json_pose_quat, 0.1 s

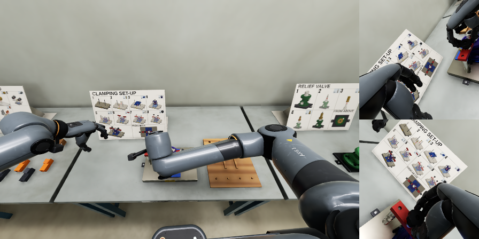R 449 81 156, 0 0 -100, 98 21 0, 27, tips 12 25 123, 26 69 124, 6 67 123, -14 43 56. L 459 320 223, 0 0 -100, -85 53 0, 57, tips 17 -10 124, 27 -84 125, 6 -84 125, -13 -40 67. Base. Head -4 47. Camera 130 -7 688, 68 -4 -73, -6 -100 0
{"right": {"position": [0.449, 0.081, 0.156], "rotation": [0.000, 0.627, 0.779, 0.000], "gripper": 0.027, "thumb": [0.012, 0.025, 0.123], "index": [0.026, 0.069, 0.124], "middle": [0.006, 0.067, 0.123], "ring": [-0.014, 0.043, 0.056]}, "left": {"position": [0.459, 0.320, 0.223], "rotation": [0.000, 0.487, -0.873, -0.001], "gripper": 0.057, "thumb": [0.017, -0.010, 0.124], "index": [0.027, -0.084, 0.125], "middle": [0.006, -0.084, 0.125], "ring": [-0.013, -0.040, 0.067]}, "base": [0.000, 0.000, 0.000], "head": [-0.064, 0.819]}

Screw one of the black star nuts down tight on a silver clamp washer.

{"right": {"position": [0.447, 0.084, 0.157], "rotation": [0.000, 0.635, 0.772, -0.001], "gripper": 0.022, "thumb": [0.012, 0.024, 0.123], "index": [0.026, 0.070, 0.124], "middle": [0.006, 0.068, 0.123], "ring": [-0.013, 0.043, 0.057]}, "left": {"position": [0.459, 0.321, 0.223], "thumb": [0.017, -0.009, 0.124]}, "head": [-0.065, 0.819]}
